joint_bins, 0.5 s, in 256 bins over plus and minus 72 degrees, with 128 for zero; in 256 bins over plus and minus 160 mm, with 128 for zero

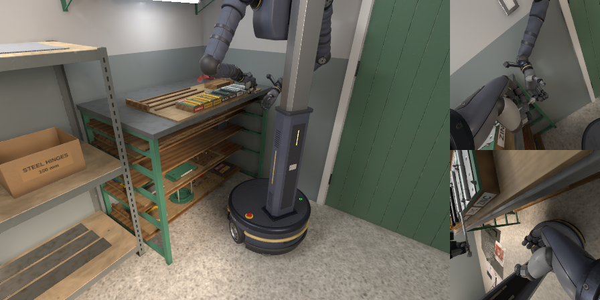R joints 9 29 -48 66 97 -67 16, 263 -88 828, -74 66 -11, 47 39 -79, 45, tips 15 17 124, 21 77 125, 4 77 125, -12 78 122, -27 80 109. L joints -15 33 -40 113 56 -31 -46, 257 16 907, 6 -35 -93, -38 86 -35, 0, tips 18 -36 107, 19 -50 108, 7 -45 63, -10 -43 56, -22 -42 51. Torso joints 904. Base. Camera -1069 830 1314, 80 -38 -46, -42 -91 1

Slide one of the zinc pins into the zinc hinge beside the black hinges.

128 128 128 128 128 128 128 120 128 128 128 128 128 128 128 128 128 128 128 128 128 128 128 130 129 128 127 131 128 127 0 128 128 128 128 128 128 128 128 128 128 128 128 128 128 128 128 128 128 128
